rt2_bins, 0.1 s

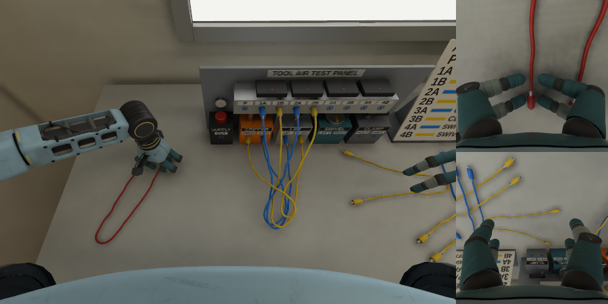R 302 -451 191, 0 0 -100, 0 100 0, 112, tips 19 -66 131, 19 66 131, -19 66 131, -19 -66 131. L 433 203 -3, -2 1 -100, 30 95 0, 15, tips 18 15 109, 19 -16 109, -19 -16 109, -19 16 109. Base. Head 0 60. Camera 120 -1 615, 50 0 -86, 0 -100 0

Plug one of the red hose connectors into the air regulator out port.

0 128 128 128 128 128 128 0 128 128 128 128 128 128 128 128 128 128 128 128 128 128 126 128 128 128 240 128 127 128 128 129 128 128 129 128 128 127 128 128 128 128 128 128
